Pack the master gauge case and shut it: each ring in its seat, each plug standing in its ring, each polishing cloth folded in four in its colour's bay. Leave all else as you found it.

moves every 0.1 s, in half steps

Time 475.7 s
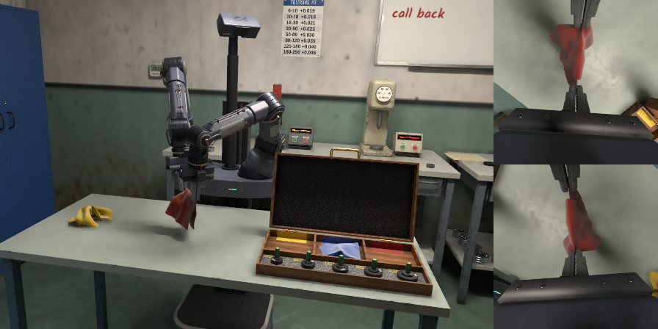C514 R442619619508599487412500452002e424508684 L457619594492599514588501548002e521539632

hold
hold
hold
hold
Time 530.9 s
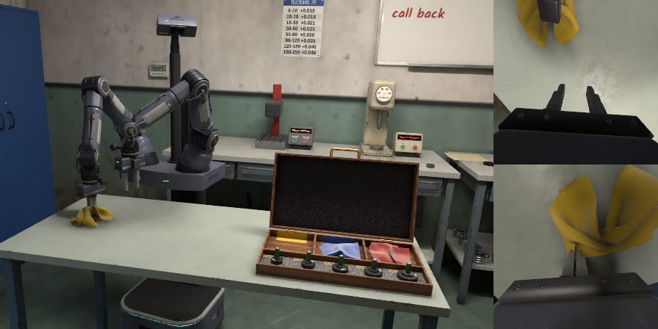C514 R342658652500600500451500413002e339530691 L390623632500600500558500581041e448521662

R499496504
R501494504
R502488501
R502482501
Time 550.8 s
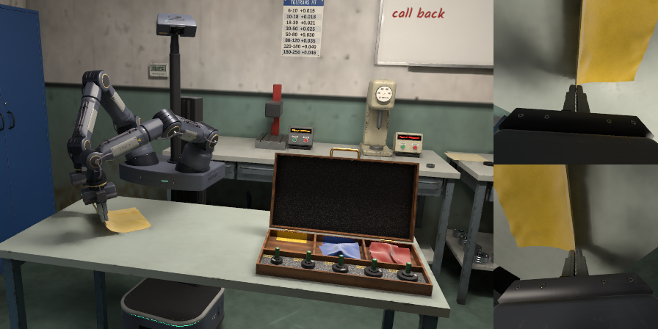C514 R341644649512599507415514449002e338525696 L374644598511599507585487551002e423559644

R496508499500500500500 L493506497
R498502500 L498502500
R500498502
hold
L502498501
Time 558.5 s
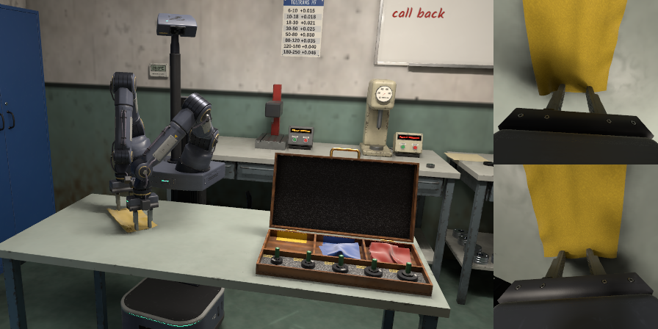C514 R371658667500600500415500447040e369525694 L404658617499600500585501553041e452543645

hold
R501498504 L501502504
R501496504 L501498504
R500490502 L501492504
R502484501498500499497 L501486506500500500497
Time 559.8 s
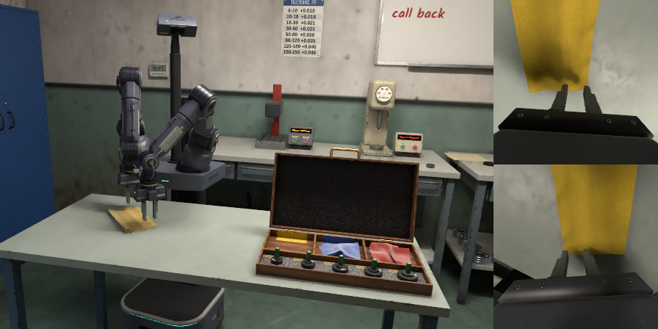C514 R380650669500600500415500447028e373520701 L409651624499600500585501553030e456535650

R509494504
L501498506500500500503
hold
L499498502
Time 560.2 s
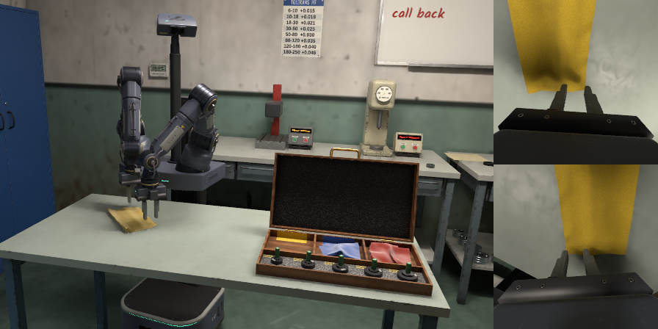C514 R381649669500600500415500447028e374519701 L410650625499600500585501553033e457534651

L499498502500500500495
hold
hold
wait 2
R499500502 L497498503
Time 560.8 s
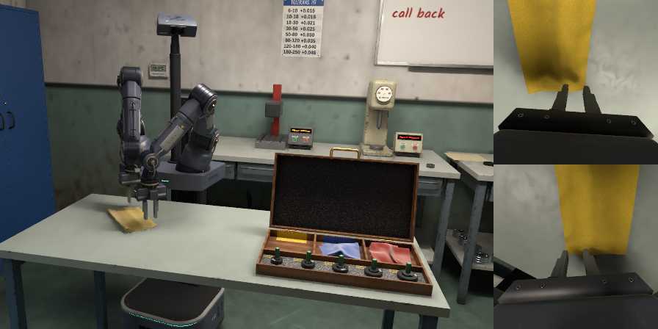C514 R381650669500600500415500447028e374519701 L410650625499600500585501553028e457534651

hold
hold
hold
R499504502 L500504502
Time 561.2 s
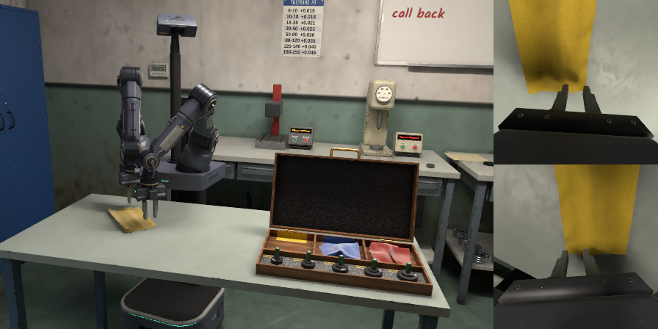C514 R381650669500600500415500447028e374519701 L409650625499600500585501553028e457534651

R499510502 L500510502500500500503
R499516502499502502500 L498514500
R499520502 L499518502498500500497
R499522502499502502500 L499522504
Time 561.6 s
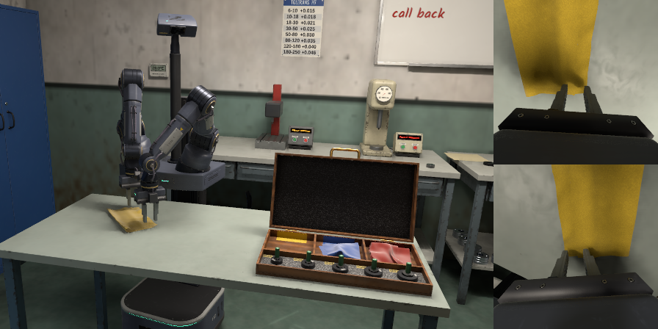C514 R380654669499600499415499448028e376522699 L409654625499600499585501553030e456536650

R499524502 L501522504499502502500
R499518502 L500516502
R499512502 L500510502
R499508502 L499506502
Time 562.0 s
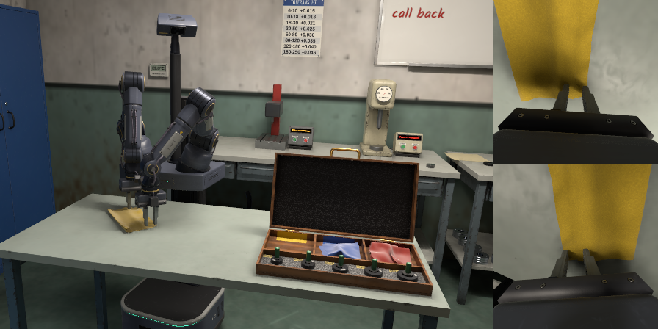C514 R380657669499600499414498448028e377524697 L410657625498600499585502552025e455538648

R499508504 L499504502
L499504502
R501504504500500502494 L499504502500500500495
R501506504 L501504504
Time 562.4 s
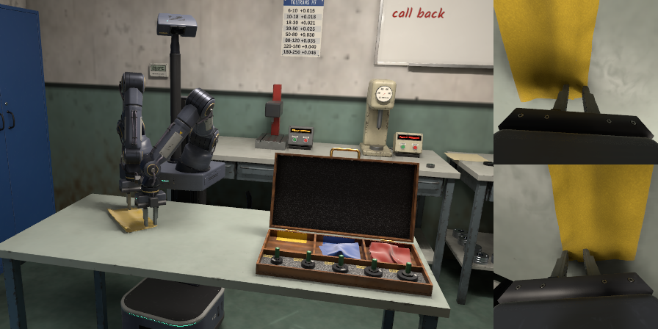C514 R380658670498600499415498448027e377525696 L409658625498600499585502552025e455538648

R503506505499500502490 L503504503498500500490
R503506505 L503504505498500500490
R503504505499500502494 L503504505499500502497
R503504505 L503504505
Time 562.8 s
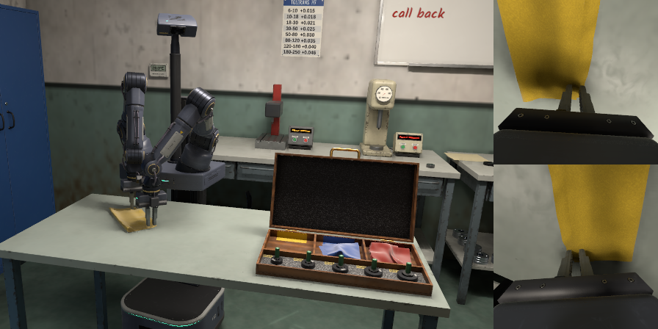C514 R381658670497600498415497448012e379525697 L410658626497600498586504552013e455538648

R503504505 L503504505
hold
hold
hold
R501500504500498500505 L503498503502498500504
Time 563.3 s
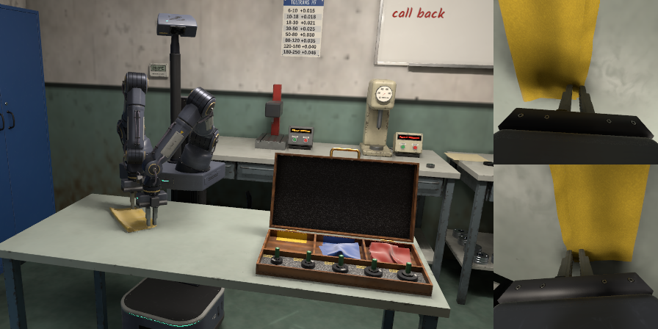C514 R382658670497600498415496448012e380525697 L410658626497600498585504552013e455538648

R501494506501498498500 L503490503501496498500
R499484504501498498500 L500480502
R497474505501498498500 L499474502501498498500
R497472503501496498505 L500472502503498495504
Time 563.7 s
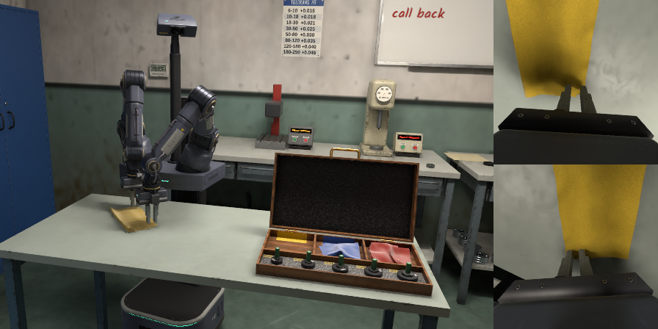C514 R382654671498600499415498447012e378523699 L411654626498600499584502554017e456536650

R496474499501496496504 L501474504503496497500
R488478491501488498500 L504478507501488498500
R480482486500480498500 L509482512502480500500
R475486479500474498500 L510484516500474500500
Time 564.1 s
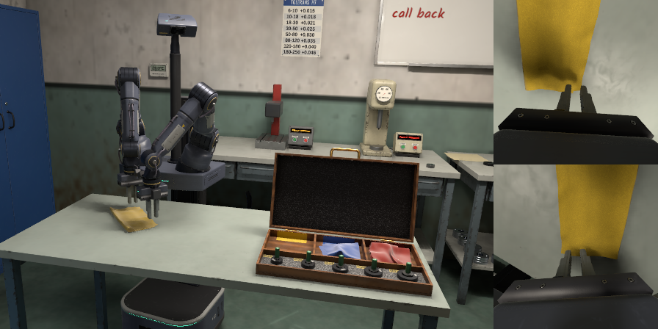C514 R379650668501600500421500438016e372520700 L412650627500600501579500562017e457533652

R472488476498470499504 L510486518500470502503
R473488471498468499500 L508486519502466501500
R475488473498468499506 L509488520502466501503
R477490473500468498500 L509488520500468502500
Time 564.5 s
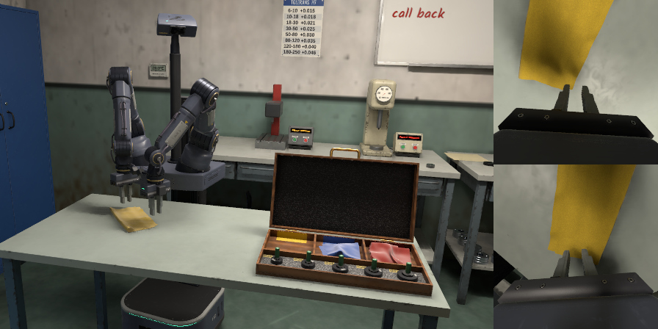C514 R373648662502600499438500422022e363520699 L414647631498600502562500579023e458529655

R477490473500468498500e468504493 L507490521500470502500
R479488472498468499500 L505488521502468501500
R481486472498468499505 L503488522502468501504
R484486469498468499500 L501488522500468502500
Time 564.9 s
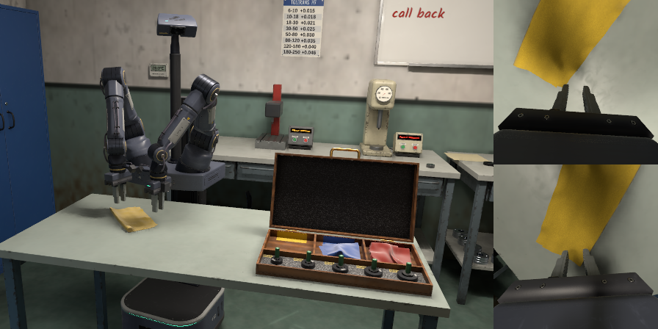C514 R369645656503600499458500409027e357520698 L415645635496600502542500591027e458525658

R485490471500468498500 L497490523500468502500
R487490472500468498500 L495490524500468502500
R489490472500468498504 L495488524500468502505
R491490469500468498500 L495488524500470502500
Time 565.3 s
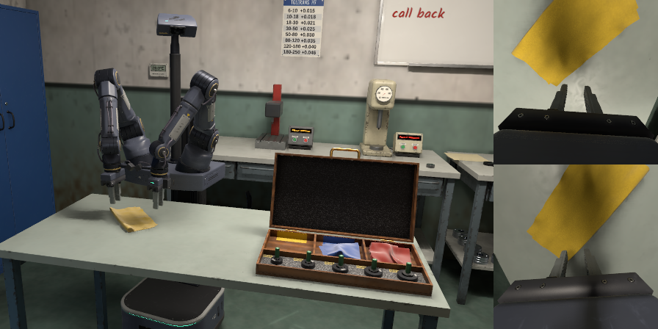C514 R367643649505600500480501402031e350522696 L414643640494600501520500598032e457522662

R491490469499470496500 L495488522500470502500
R493488469499470496500 L491488523500468502500
R495488468500468498505 L489486523500466502504
R497488470500468498500 L489488523500468502500
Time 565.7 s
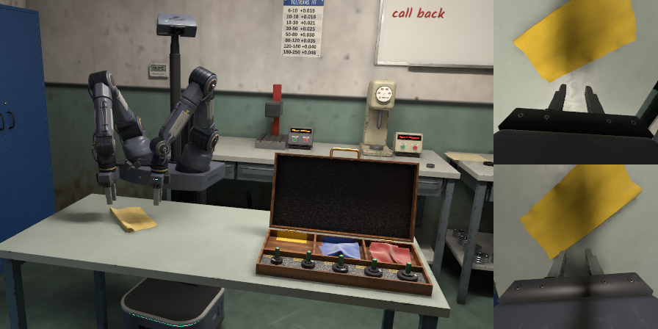C514 R366641642507600501502501400036e345525694 L412641644493600500497500600036e455518666

R497488472500468498500 L487490522500468502500
R500488473500468498500 L484490520499468502500
R500488473500468498504 L484488520498468500505
R502488473500468498500 L484488520500470502500
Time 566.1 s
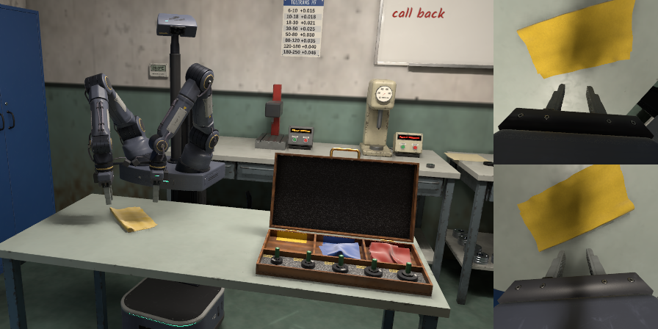C514 R366639636508600503525501403040e341529691 L409639648492600497474501597041e452515670

R502488475500468498500 L482488519500470502500
R504488474500468498500 L481488517499468502500
R503486477500470498504 L479488517499468502503
R504490483500474498500 L483490514499474502500
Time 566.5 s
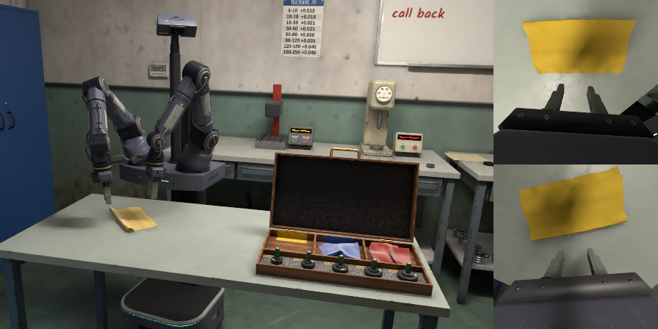C514 R367637631508600505546500411044e340532689 L405637651491599495453500588044e448512674

R503492487500482498500 L488492509500482500500
R503496493500490498500 L493494506500490500500
hold
R501498504500500500500
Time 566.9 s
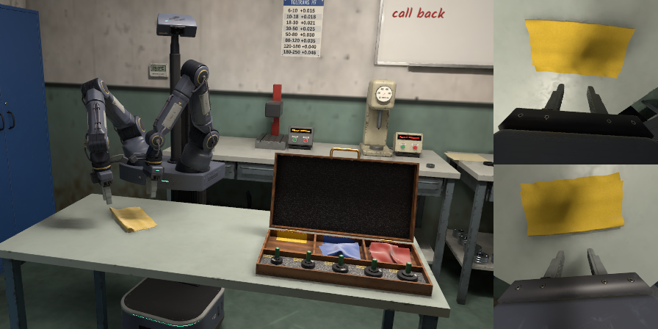C514 R367636629509599505552500415044e339534688 L404636652491599494448500585044e446511676

hold
R501500504 L500502502
R508510506 L496510501
R515522511502500500503 L492522500500500500503
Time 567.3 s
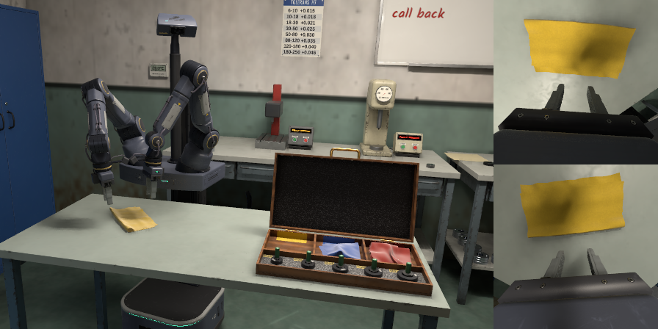C514 R368637630509599505552500414044e339534688 L403637652491599494448500585044e445512675

R525536517 L487538497
R531544519 L485548495499500502500
R534546521500498500500 L485552495
R530544522501498498503 L486550495499500502495
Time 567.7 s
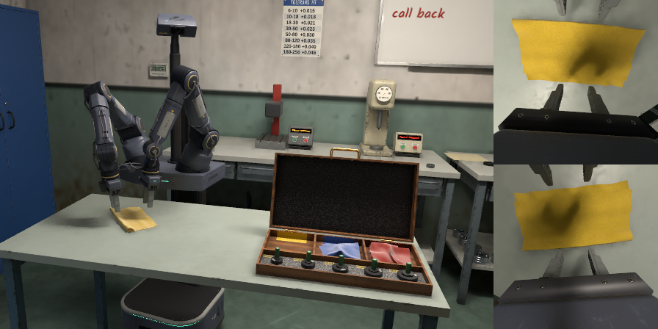C514 R374646633509599507553501415047e343537685 L400647651490599494448500585047e437517669

R520538514500498498495 L489542498
R512532507500500500500 L494532499
R507526503 L496524501498500500505
R502524501500500500505 L500520502
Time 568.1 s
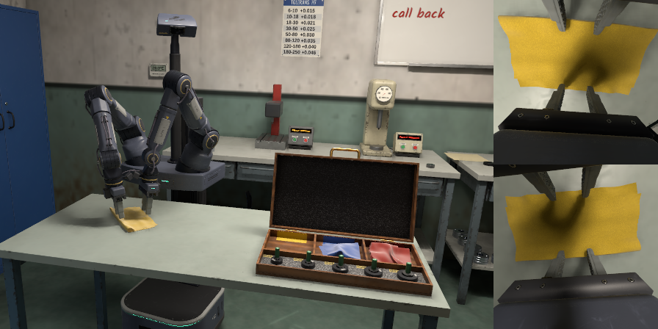C514 R377653634510599507553501415042e344541682 L399654650490599494448500585042e430522666

R499520502 L500518502
R499518502 L500516502
R499520502 L500514502
R499524502 L500514502
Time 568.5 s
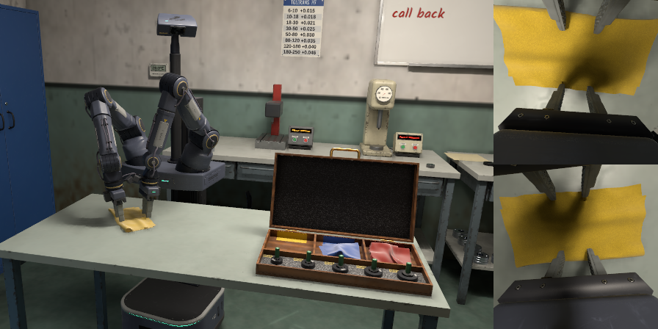C514 R376657635510599507553501415042e344543681 L399658650490599493448500585042e426524664

R498518500500500500497 L500510500
R500508502 L500506500
R500508502500500500503
R500508502500500500493 L500506500500500500493
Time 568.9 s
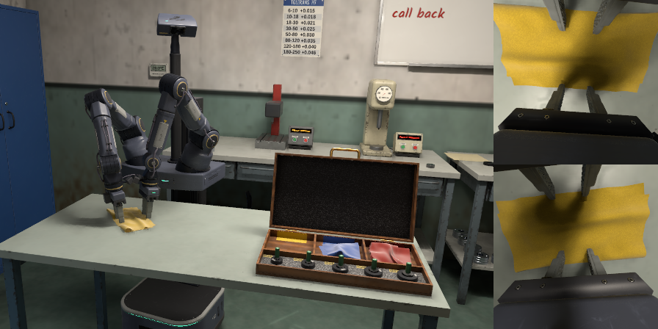C514 R376657634510599506553500415042e345544680 L399658650490599494448500585042e426525664

hold
hold
R499508504502500500500 L500506500500500500504
hold
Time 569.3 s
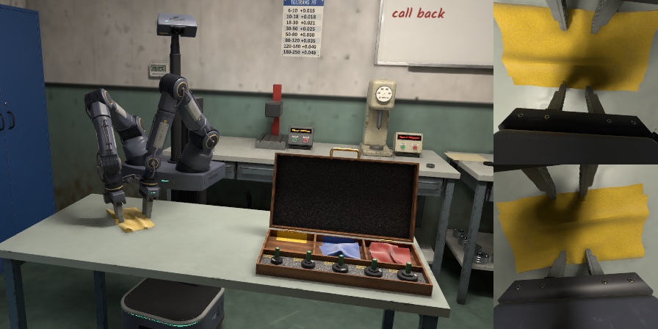C514 R376657634510599507553500415036e345544680 L399658650490599494448500585037e426525664

L500506502498500500490
R499508504500500500494 L500506502498500500493
hold
hold
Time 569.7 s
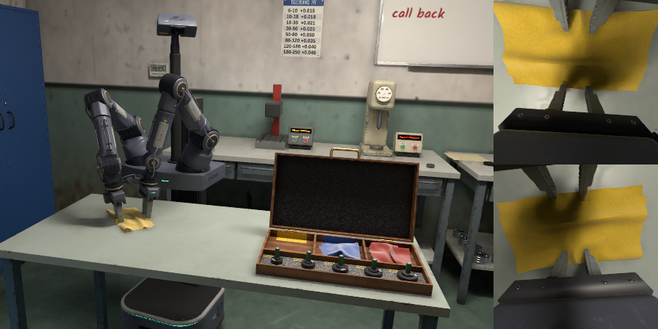C514 R376657634510599506553500415031e345544680 L399658650490599494448500585034e426525664

hold
hold
hold
R501508504502500500495 L502506500500500500496
hold
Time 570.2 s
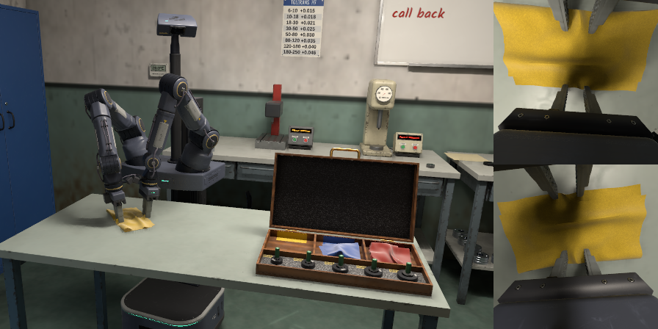C514 R376657634510599507553500415030e345544680 L399658650490599494448500585029e426525664

R501508504500500500494
hold
R499508504
hold
R499508504502500500494 L500506502500500500492
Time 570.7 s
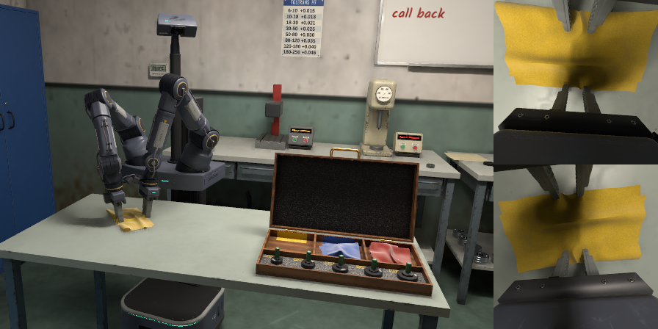C514 R376657634510599506553500415025e345544680 L399658650490599494448500585027e426525664

hold
L500506502500500500490
L500506502500500500490
R500508502500500500494 L502506500
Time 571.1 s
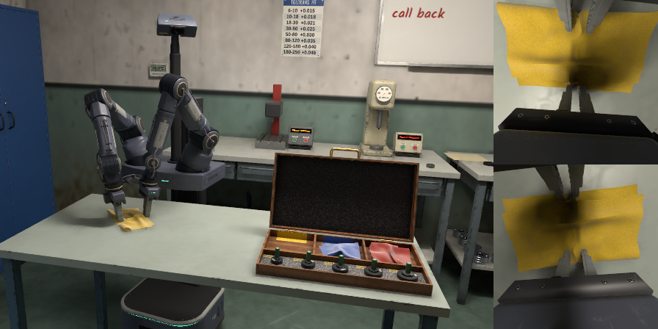C514 R376657634510599507553500415020e344544680 L399658650490599494448500585013e426525664

L500506502500500500503
hold
hold
R499508504500500500494 L500506502500500500497
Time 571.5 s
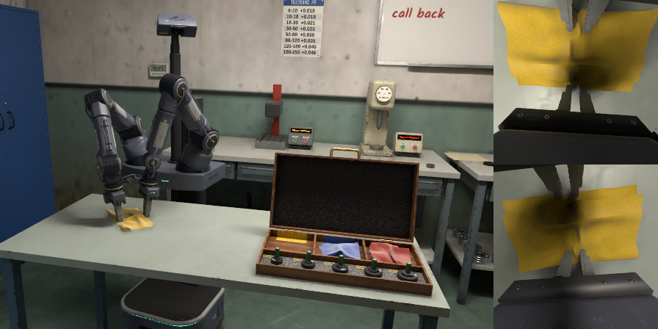C514 R376657634510599506553500415016e345544680 L399658650490599494448500585015e426525664

L502506500
hold
hold
hold
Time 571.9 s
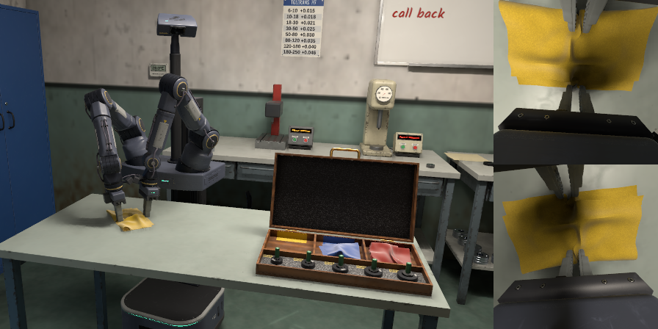C514 R376657634510599506553500415010e345544680 L399658650490599494448500585011e426525664

hold
R501508504502500500496 L500506502498500500496
hold
L502506500500498500503
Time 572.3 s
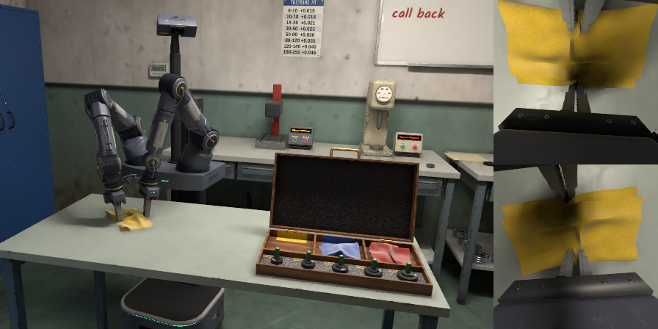C514 R376657634510599507552500415009e345544680 L399658650490599493448500585004e426525664

hold
hold
hold
L502506500500500500495
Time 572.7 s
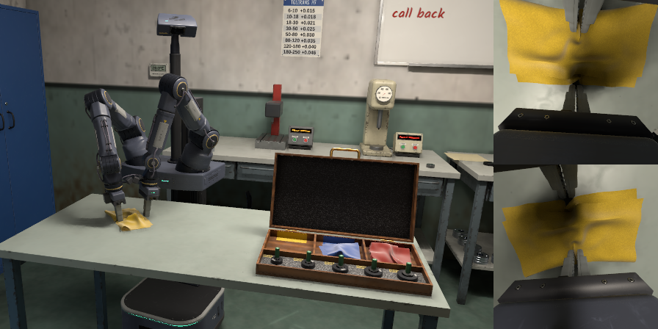C514 R376657634510599507552500415005e344544680 L399658650490599494447500585004e426525664

R501508504500498500490
hold
hold
R499508504
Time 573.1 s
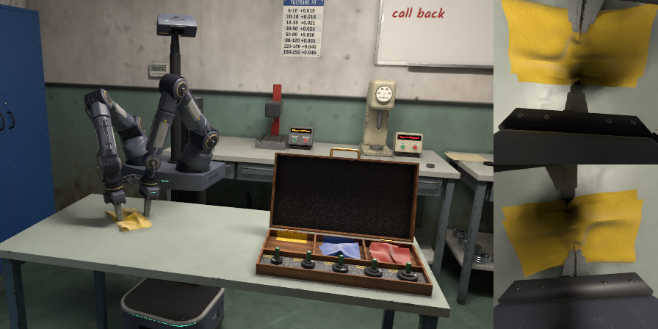C514 R376657634510599506553500415002e344544680 L399658650490599494447500585000e426525664

hold
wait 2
R499506504502500500515 L501494504500500500514
R499506504502500500513 L503484503500500500509
L500482502
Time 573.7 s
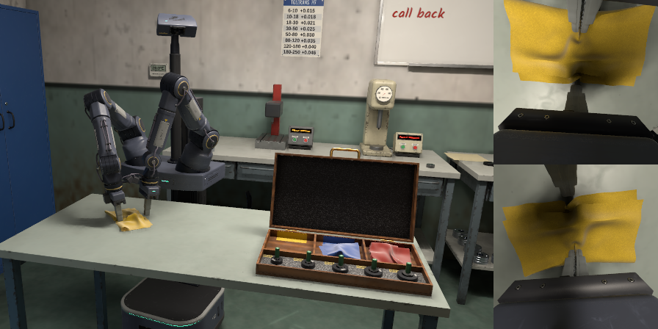C514 R376657634510599507553500415002e344544680 L399656650490599494447500585000e427524665

R499506504500500502519 L500488502498500500514
L499492502
R501506504500500500514 L498490500500500500512
L498490500
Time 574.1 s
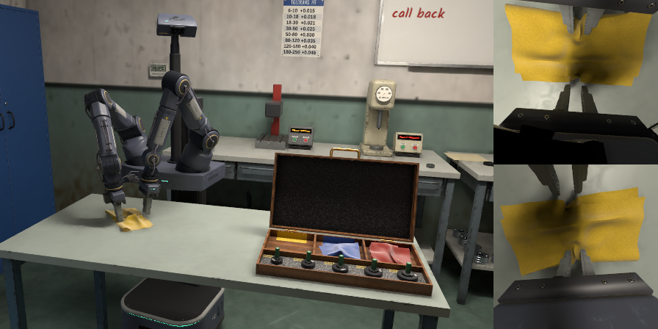C514 R376657634510599507553500415024e345544680 L399654650490599493447500585020e429522666

R501506504500500500519 L500490500500500500507
L500490502
R499506504500500500507 L501490504500500500506
L500490502
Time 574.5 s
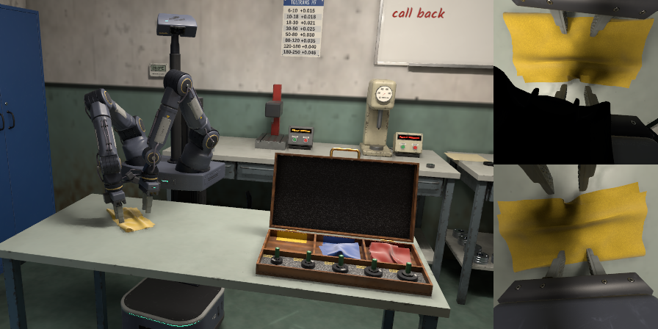C514 R376657634510599506553500415040e345544680 L399652650490599493447500585033e430521666

L500490502500500500506
L500490502
R499504506 L500490502500500500503
R499500506 L499492502
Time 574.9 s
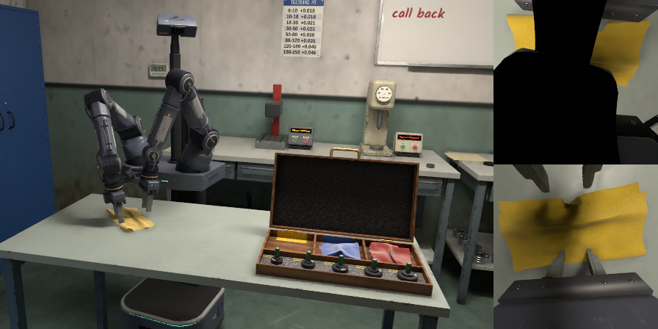C514 R376657634510599506553500415041e345544680 L399650650490599494447500585042e432520667

R499496504 L498494500
R501488504 L498494500
R499480502 L496496499
R498474500e502486508 L491496498
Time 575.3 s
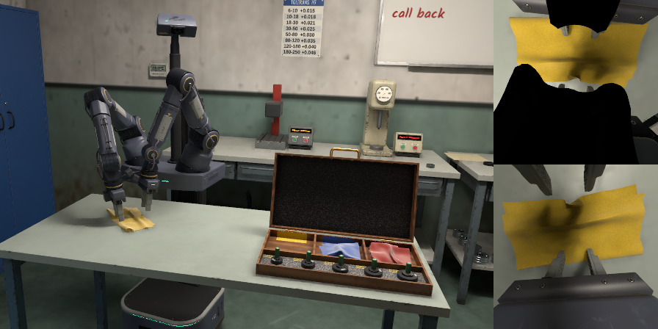C514 R376655634510599507553500415042e344542681 L399650650490599494447500585042e433519668

R493474497e501488506 L489496496
R490474494 L489496496500498500500
R488476493500498500500 L491496496
R488480493 L491496498
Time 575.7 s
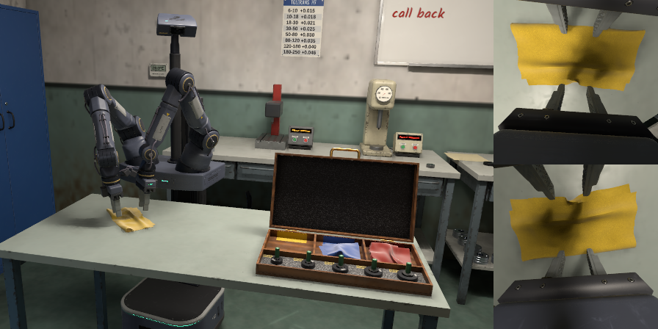C514 R374650633510599507554500416042e344540683 L396649648490599494446500584042e432520667

R493486496 L493496497
R496492499
hold
hold
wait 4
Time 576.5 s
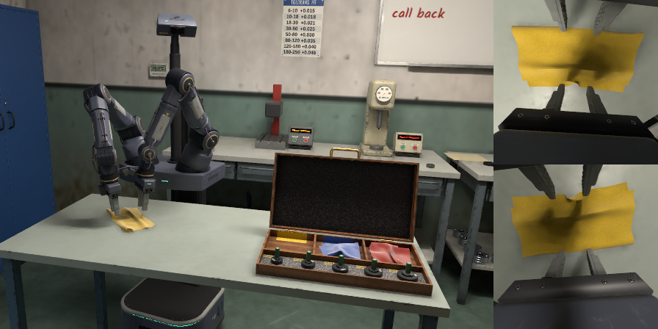C514 R373649632510599507554500416042e343539683 L396649648490599494446500584042e432520667

hold
R501510504503498495505 L498512500497496505504
R501520506506494490500 L494522499494494510500
R501528504506494490500 L492530500494496510500
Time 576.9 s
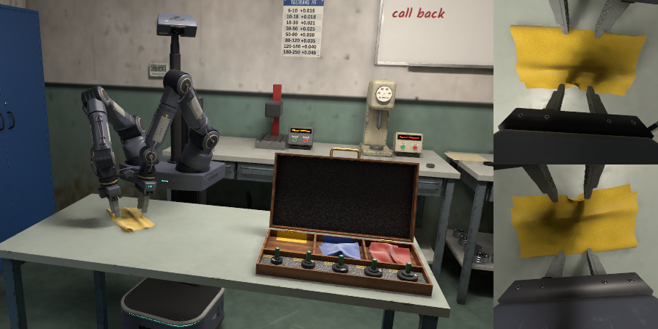C514 R373652633514599510556501417046e341542682 L395652648486599491444500583042e430521667

R500528502503496493500 L494530499494496508500
R501526504501498498497 L496526501
R500522502 L499520502
R500516502 L499516502
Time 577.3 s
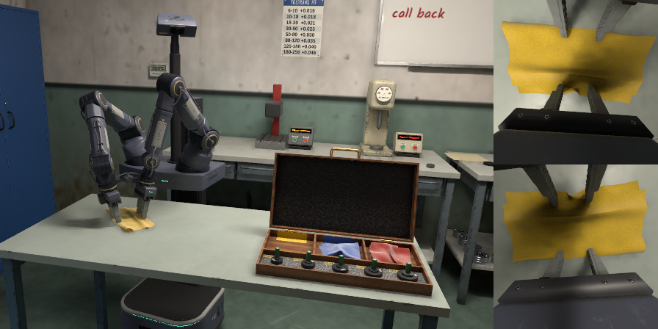C514 R374657633515598511557501418046e340546680 L394657647484598489443500582046e424524666

R500510502 L500512502
R499506502 L500508502500500500497
hold
L500510502
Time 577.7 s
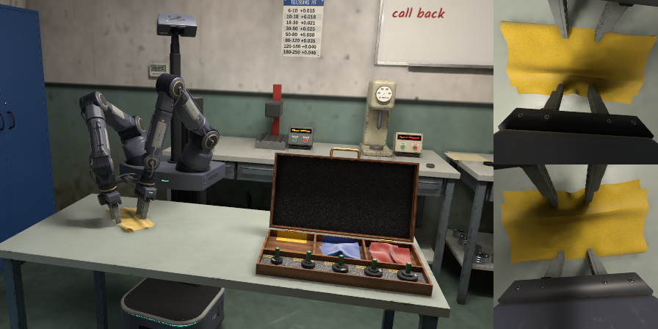C514 R374657633515598511557500418044e340547679 L394657647484598489443500582046e423525665

R499506502500500500493 L500510502500500500490
hold
hold
hold
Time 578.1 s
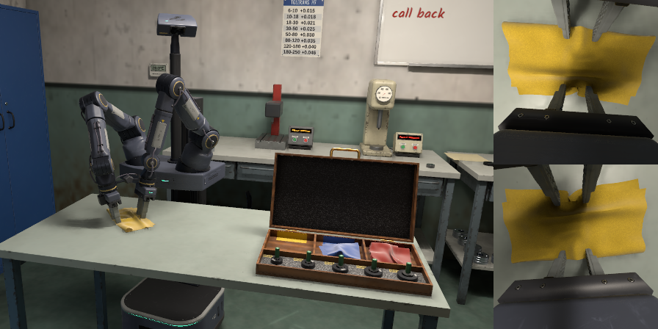C514 R374657633515598511557500418037e340547679 L394657647483598488443500582037e423525666

hold
hold
R499506504500500500495 L500510502500500498495
hold
hold
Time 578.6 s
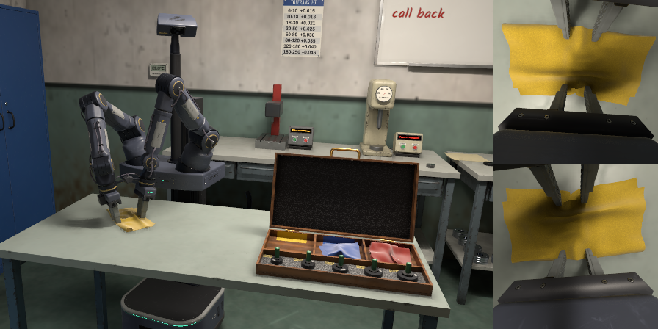C514 R374657633515598511557500418037e340547680 L394657648484598488443501582032e422525666

hold
L502510501500500500500
hold
R500506502502500500493 L502510501500500500494
